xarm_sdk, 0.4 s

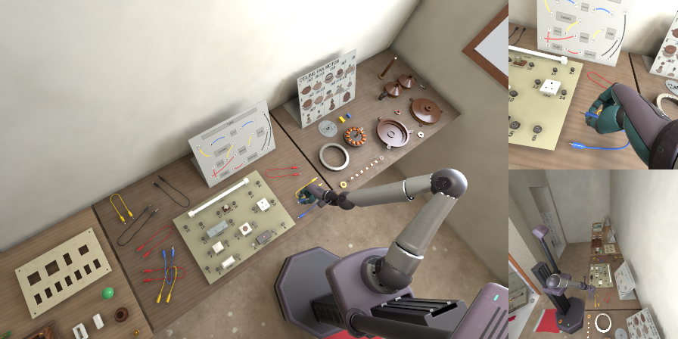R 449 127 102, -9 40 -91, 99 11 -5, 0, tips 15 37 124, 16 59 125, 6 44 67, -10 41 59, -21 40 54. Base. Camera 186 567 1323, 36 -20 -91, -30 -95 9
arm.set_servo_cartesian([449.5, 126.6, 102.4, -177.1, -24.0, 95.1])
arm.set_gripper_position(0)
arm.move_thumb(15.1, 37.0, 124.5)
arm.move_index(16.2, 58.9, 125.4)
arm.move_middle(6.4, 43.5, 66.9)
arm.move_ring(-10.0, 41.3, 59.3)
arm.move_little(-21.2, 40.4, 54.0)
base.move(0.0, 0.0, 0.0)

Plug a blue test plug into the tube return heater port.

arm.set_servo_cartesian([466.5, 130.9, 149.6, -178.1, -9.6, 98.7])
arm.move_thumb(16.1, 40.9, 122.9)
arm.move_index(16.7, 54.8, 124.3)
arm.move_middle(6.3, 43.8, 66.3)
arm.move_ring(-10.2, 41.6, 58.4)
arm.move_little(-20.8, 40.4, 54.1)
